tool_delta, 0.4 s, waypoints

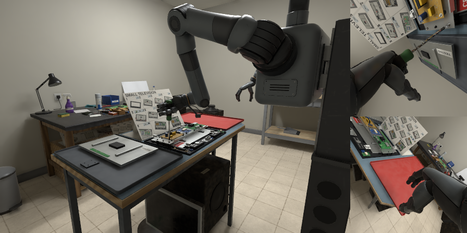R 505 186 1374, 0 100 0, -98 0 22, 63, tips 16 7 123, 27 86 125, 6 86 125, -16 86 121. L -86 181 869, -74 19 -65, 61 -24 -76, 29, tips 17 6 124, 24 -40 68, 6 -39 65, -13 -38 59. Base. Camera 370, 0 22 98, 100 1 0

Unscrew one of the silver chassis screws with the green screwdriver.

R501499500499499499499t500501500i500499500m500501500r500500500 L496483498534492507501t500500500i500499498m500498496r500499501 B500500500
